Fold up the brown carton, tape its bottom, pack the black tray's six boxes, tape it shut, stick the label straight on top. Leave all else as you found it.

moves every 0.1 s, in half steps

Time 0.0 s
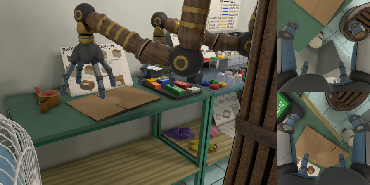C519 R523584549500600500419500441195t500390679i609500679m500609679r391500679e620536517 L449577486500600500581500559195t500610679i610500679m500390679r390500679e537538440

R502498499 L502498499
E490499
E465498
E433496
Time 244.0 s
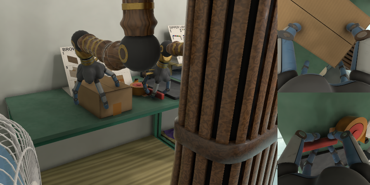C519 R521615580480594527517476595045t500469679i532500679m500534679r466500679e587525473 L450596523511591539586471542189t500604679i604500679m500395679r395500679e500526408

Rt500505500i495500500m500496500r504500500
Ri495500500m500496500r504500500
Rt500505500i495500500m500495500r504500500
Rt500500501i495500500m500495500r504500500
Rt500499500i495500500m500499500r505500500
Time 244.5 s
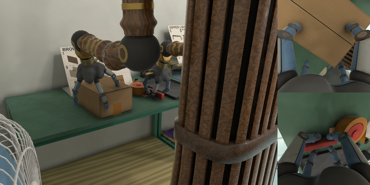C519 R521615580480594527517476595036t500474680i526500680m500529679r471500679e587525473 L450596523512591539586471542190t500605679i604500679m500395679r395500679e500526408

Rt500505497i493500497m500493497r506500497
Rt500515492i481501489m501481490r518499490 Lt500494502
Rt500523487i470501480m501470482r529499482 Li485498504
Rt500523486i469502479m502469480r530498481
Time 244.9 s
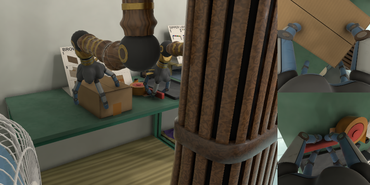C519 R521615580480594527517476596027t500478677i520497676m497525677r475503677e587525473 L450596523512591539586471542190t500605679i604500679m500395679r395500679e500526408

Rt500518490i477505486m505474485r526495485
Rt500519489i479509487m508474484r525489485
Ri480511488m509475485r524487486
Rt500516491i483512490m510478487r521485488
Rt500512493i489514494m511484491r515484492
Ri489515494r515483492
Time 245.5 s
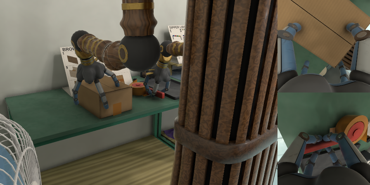C519 R521615580480594527517476596023t500479676i516494674m495522675r478507675e587525473 L450596522512591539586471542190t500605679i604500679m500395679r395500679e500526408

Rt499513493m512484491r516482491 Li486498503
Rt499513493i489516493r516481491
Rt499513493i489517493m513483491
hold
hold
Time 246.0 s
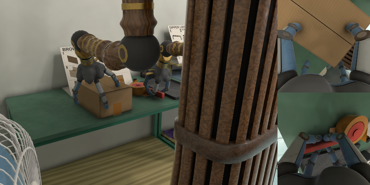C519 R521615579480594527517476596023t500479677i517494675m495522676r478506676e587525473 L450596522512591539586471542190t500605679i604500679m500395679r395500679e500526408

R500486500t499513492i488518492m514483490
R500470500t499513493i488518493m515483490
R498448499t499514492i486519492m515481489r517480490
R498430499t499517490i482520488m514478486r520479487e496498489
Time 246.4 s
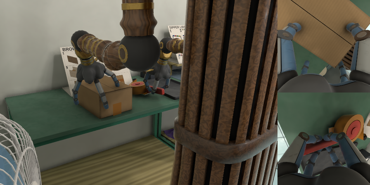C519 R521609580480594527517476596024t500479677i518494676m496522676r479507675e587525472 L450596523512591539586471542190t500605679i604500679m500395679r395500679e500526408

R497414500499502502500t499519488i478522484m513475483r522477485 Lt500494501
R493406505496506505500t499520487i476522482m513473482r523477484
R477408515488510511500t499519488m514473482 Li486497504
R467414525479518516500t499519488r523477485
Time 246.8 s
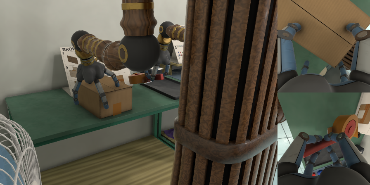C519 R519590581478595523522482596023t500480676i519495676m496523676r479507675e586525474 L450596522511591539586471542190t500605679i604500679m500395679r395500679e500526408

R454420535472524521500t498519489i475521482m515473482
R445424543466530526500t498519488 Li487497504
R441426545462532528500t498519488
R439424543460532530500t498519488m516473481
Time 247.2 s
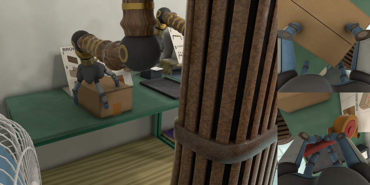C519 R509575588468594508541507591023t500480676i519496676m496523676r479507675e581526495 L450596523511591539586471542190t500605679i604500679m500395679r395500679e500526408

R440424542462532531500t498519488i475521481 Li487497503
R440424542463532529500t498519488m517473481
R437428537463532527500t498519488 Lt500495502
R433432528463530524500t498519488r522477486
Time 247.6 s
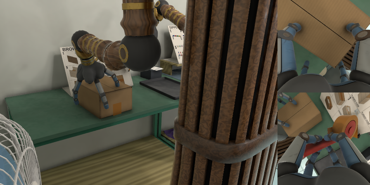C519 R493558597447584489558545568023t500480676i518496676m496523676r479507675e577522515 L450596523511591539586471542189t500604679i604500679m500395679r395500679e500526408

R426440512463526517500t498519488i474521481m518472481
R420446497463524511500t498519488 Li488497503
R413452484462520505500t498519488m519472481
R411456477463518501500t498519488i475521481
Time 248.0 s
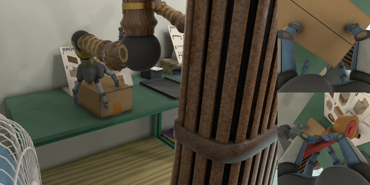C519 R475546597439575475565566539023t500480676i518496676m496523676r479507675e570518527 L450596523511591539586471542190t500605679i604500679m500395679r395500679e500526408

R409460473463516501500t498519488m520472480
R409460473463516501500t498519488
R409460473462516500500t498519488
R409460473462516500500t498519488e457472534
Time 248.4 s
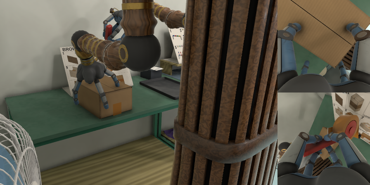C519 R454538591436566461569572509024t500480676i518496676m497523676r479507675e560512536 L450596523511591539586471542190t500605679i604500679m500395679r395500679e500526408

R409460473463516498500t498519488e458472530
R412462472463516498500t498519488e454472522
R418464475466516501500t498519488e455474515 Li489497502
R428468478470514502500t498519488e461478510
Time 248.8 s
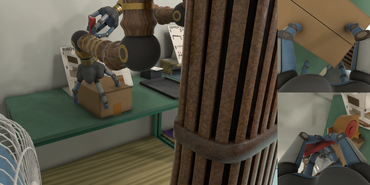C519 R436531585433556451570569483023t500480676i518496676m497523676r479507675e550505541 L450596523511591539586471542190t500605679i604500679m500395679r395500679e500526408

R449474484479510501500t498519488
R469484490487508500500t498519488
R487490494494506501500t498519488 Li489497503
Rt498519488
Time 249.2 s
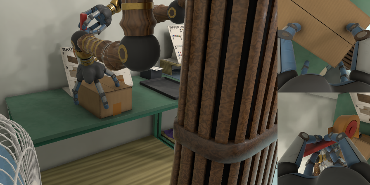C519 R426527582430549448569565468023t500480676i518496676m497523676r479507675e546503542 L450596523512591539586471542190t500605679i604500678m500395679r395500679e500526408

R503496500t498519488
Rt497519488
R501500498t497519488
R500516500t497519488
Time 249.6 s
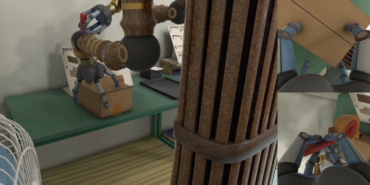C519 R426527582430549449569565468023t500480676i518496676m497523676r479507675e546503542 L450596522512591539586471542190t500605679i605500678m500395679r395500679e500526408

R499536502500504500500t497520488
R497558503500506497500t497520488 Li489496504
R496574502501508496500t497519488
R498572499501508496500t497520487
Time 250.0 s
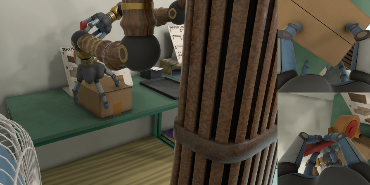C519 R425540583429550451569563465023t500480676i518496676m497523676r479507675e546504541 L450596522512591539586471542190t500605679i605500679m500395679r395500679e500526408

R505562494503506497500t497520487
R514536483503506500500t497520487
R521514474t497520487 Lt500495501
R520502478491508495500t497520488
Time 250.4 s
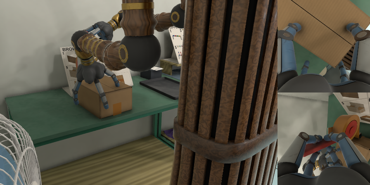C519 R427549580428551454568563463023t500480676i518496676m497523676r479507675e549508536 L450596522511591539586471542190t500605679i604500679m500395679r395500679e500526408

R514500489477514487500t497520488
R509500495468516482500t497519488r523476485
R507500498464518478500t497519488
R508498499461520479500t497519488i473523481m514472481r520474486 Li489496502
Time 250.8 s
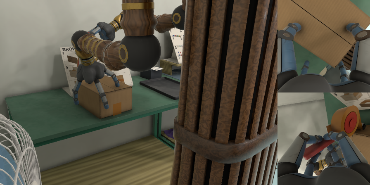C519 R429550579428550452569544442021t500481675i520491676m504522676r482511674e550509535 L450596522511591539586471542190t500605679i605500679m500395679r395500679e500526408

R508498499461520479500t497518489m510473481
R507500498468516482500t498517489m507474482
R504496498477510487500t498518489i472528481m504474482
R505494497480508489500t498518489m502475484r516469489e471492492 Li490496503
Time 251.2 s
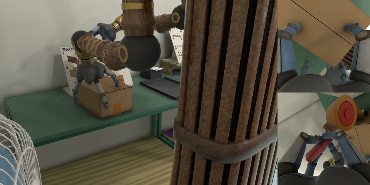C519 R430549580427548451564522427018t500482675i519485675m510519674r486515672e549509535 L450596523512591539586471542190t500605679i604500679m500395679r395500679e500526408

R506488492t498519488m500476484e461494479
R505482484t498519488m499477485r514469490e468496479 Lt500495502
R508472483494498495500t498519488m497478486r513469491e471496482
R512468482495498496500t499520488e475498480
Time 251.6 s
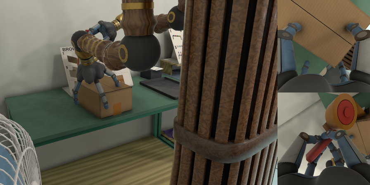C519 R431546579426547452562521425017t500481676i518483674m510518674r487514671e544510528 L450596522512591539586471542190t500605679i604500679m500395679r395500679e500526408

R517470475500498500500t499520488m496478486e493508477
R522474469506498502500
R529480461511496506500m495478485
R534486455514496511500
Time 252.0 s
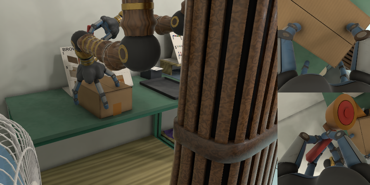C519 R434540575423547456561531427017t500481676i518484674m509518674r487514671e549515519 L450596522512591539586471542190t500605679i604500679m500395679r395500679e500526408

R537492451517496514500t500520487m494477485
R537496451519496515500 Li491495503
R536496452519496515500t500521487m493477485 Lt500495501
R535496451517496514500
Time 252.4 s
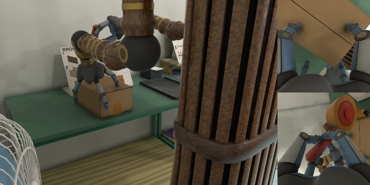C519 R442539565417543464556554437017t500481675i518485674m508518674r486514672e562522507 L451596522512591539586471542190t500605679i605500679m500395679r395500679e500526408

R533496452514496511500t501521486m492476484
R534496455511496509500
R527498463506496505500
R519500474503496503500t501521486m493476484r515469489
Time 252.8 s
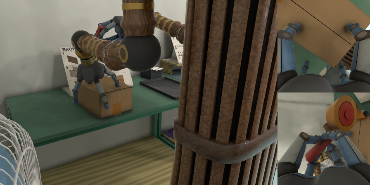C519 R449537556414540468552566446017t500482675i517485674m506518675r485514672e573525499 L451596522511591539586471542189t500604679i605500679m500395679r395500679e500526408

R510500485
Lt500496501
Rt501521487i475530483m496475483r518470488
Rt501521487m496475483r519470487
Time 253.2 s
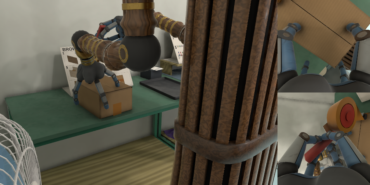C519 R450537555414540467552567447017t500482675i516486674m503519675r483513673e575525498 L451596522511591539586471542190t500604679i605500679m500395679r395500679e500526408

R503504497t501521487i476530483 L503510497491500498500
R506504492t502521487 L502506494489502491500
R510504485t502520487 L498502493486508486500
R517504475t502520486 L489498491485520480500t500499501i490496502
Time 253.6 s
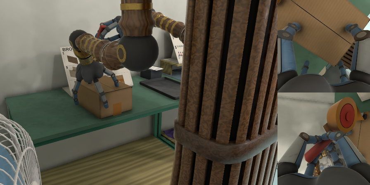C519 R451537553414540467552567447017t500482675i516486674m502519675r483513673e576525497 L450595522516591537586469540186t500601680i606500679m500395679r395500679e498526410

R524504468t502521486m495475482 L479498491485532477500t500503499
R526504465t502521486 L468502489485542483500t500504499
R527504463498500496500t502520486 L461508491489550488500i490497503
R529504464t502520487 L458510492491554492500
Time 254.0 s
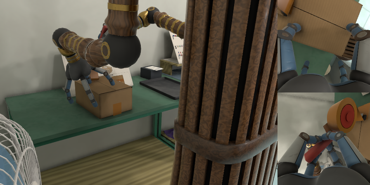C519 R456537546414540468552567447017t500482675i516487674m501519675r483513673e584526492 L443593520533590528591462515189t500604679i604499678m500395679r395500679e485526419

R528506466t502520487 L462512493493554497500i491497503
R528506466t502520487 L468518495499544504500
R529504464t502520487 L478522495504534511500
R529504464t502520487r519470487 L491522495506520512500
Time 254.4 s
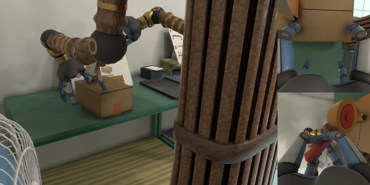C519 R462537539414541468552568448017t500482675i516487674m500519675r483513673e592526486 L435595519536590523593467483190t500605679i605498678m500395679r395500679e478525425

R529504464t502520487 L500518497502510510500i490499504
R529504464t502520486 L505514497498506506500
R526504467t502520486 Li490500503
R526506467t502520487 L507512495t500497501
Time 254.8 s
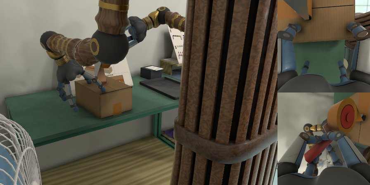C519 R468537532414541468552568448017t500482675i516487674m500519675r483513673e600525481 L434596519535590526593470478192t500607678i604498679m500395679r395500679e479525424

R525506466t502520487i477529484 Li491501502
R526504465t502520487 Lt500496501
R528504466t502520487m498474482
R528506466t502520487 Lt500495502i490501503
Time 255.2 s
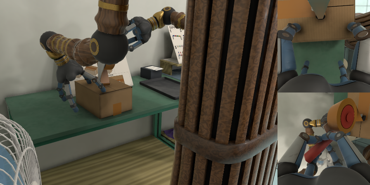C519 R473537525414541468552568448017t500482675i516487674m500519675r483513673e608524476 L434597519535590526593470478192t500607678i605499679m500395679r395500679e478525424

R526506465t502520487
R526504465t502520487 Lt500494502
R526504467t502520487e534488486 Lt500494502
R526504467t502520487 Li490501503
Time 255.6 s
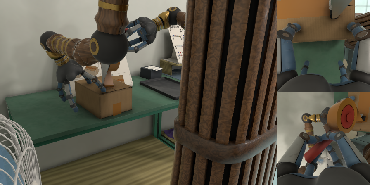C519 R478537518414540468552568448017t500482675i516487674m500519675r483513673e616521471 L434597519535590526593470479192t500607678i605499679m500395679r395500679e478525424

R528506466t502520487 Lt500493502i490502503
R528506466t502520487m499474482r519470487
R526506465500498500500t502520486
R529512461509498505500t502520487 Lt500493502
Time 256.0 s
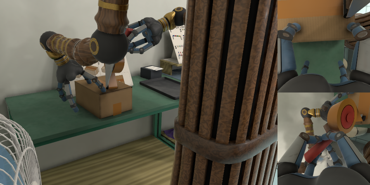C519 R484537511414540468552568448017t500482675i516487674m500519675r483513673e624517466 L434597519535590526593470479191t500606678i605499679m500395679r395500679e478525424

R531518458519496508500t502520487 Lt500492502
R533524452530494514500t502520487
R536530449539494521500t502520487 Li489502503
R535534451545494524500t502521486e569454468 Lt500492503
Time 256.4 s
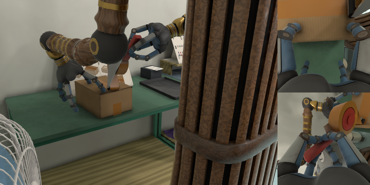C519 R491541501410536474543585469017t500483675i516489674m498520675r481512674e637509457 L434597519535590526593469479191t500606678i605499679m500395679r395500679e478525424

R531536455545494524500t502520486m502473481e562458483 Lt500491503i489503503
R526538462541496523500t502520487e554464500
R523540465538498520500t502520487i478525485m505472481e541470500
R521540468537498517500t502520487m507473481
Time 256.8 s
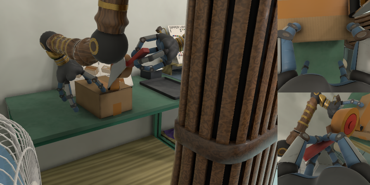C519 R496548493406528481529596497018t500483675i515492674m494520675r479510675e649501455 L434596519536590525593469479191t500605679i605500679m500395679r395500679e478525424

R521538471537498517500t501520487 Lt500491502
R521536471536496516500t501520487m509472481e489488453
R517536470536496519500
R515538471538498520500t501520487i478523484m512472481
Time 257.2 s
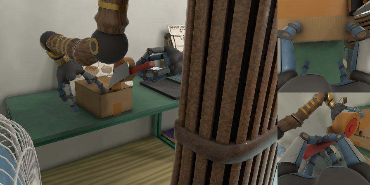C519 R501557487403520486516595525018t500483675i515494674m491520675r477508675e648498446 L434596519536590525593469479190t500605679i605500679m500395679r395500679e478525424

R514542473539498519500
R511548473542498521500m516472481 Lt500491502i490501503
R511552473544498522500
R510556475545500524500i479520484m520472481
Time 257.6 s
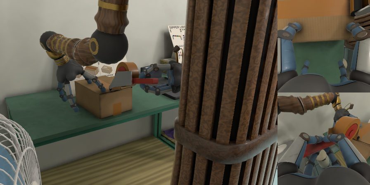C519 R504568481401506489499582557018t500483675i513497674m488520675r475506676e637500437 L434596519536590525593469479190t500605679i605501679m500395679r395500679e478525424

R509552476544500522500
R510544478536500519500t499519487i480518485m524472481
R511536480531500515500t499519487m526472480
R509532482528500513500t499519487m528472480 Li490500503
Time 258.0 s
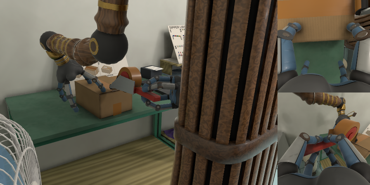C519 R506578476401494491489562577017t500483675i513498674m486520675r474505676e626505435 L434596519536590525593469479190t500605679i605501679m500395679r395500679e478525424

R508530483524500512500t498519487 Lt500490503
R507530485521500512500t498519487m529472480
R506532489520500511500t498519487r528478483
R504532495518500509500t498519487i481518486m529473481 Li490500503
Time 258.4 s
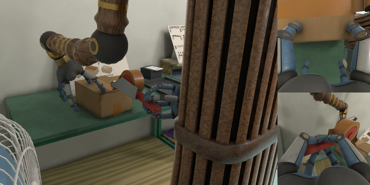C519 R508585473401488490485548586018t500483675i513498674m486520675r474505676e619509438 L434596519536590525593469479190t500605679i605500679m500395679r395500679e478525424

R501528498517500508500t498519487m530473481r529478483
R500520497513498506500t497520487r529478482
R500512497507498503500t497520487i482518486
R501504498504500501500t497520486r530478481
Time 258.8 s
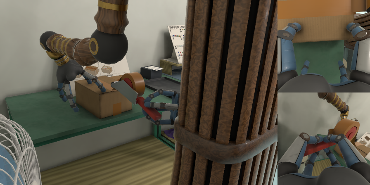C519 R508590473402485489483540590018t500483675i513498674m486520675r474505676e615512442 L434596519536590525593469478190t500605679i605500679m500395679r395500679e478525424

R501500498504500501500t497520486
Rt496520487i482518487m530474482
R500498500503500503500t496520487i483518487r531478481 Li491499503
Rt496520487
Rt496519487r531478480
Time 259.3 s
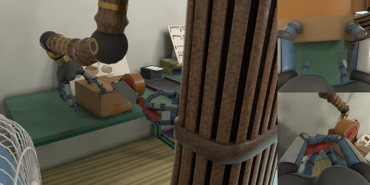C519 R508591472402485489484539591018t500483675i513498674m486520675r474505676e615513442 L434596519536590525593469478190t500605679i605500679m500395679r395500679e478525424

R503494500500500500500t496519487e512498502
R504488501494500495500t496519487
R507484501488500490500t496519487
R512478502481500485500t496519487
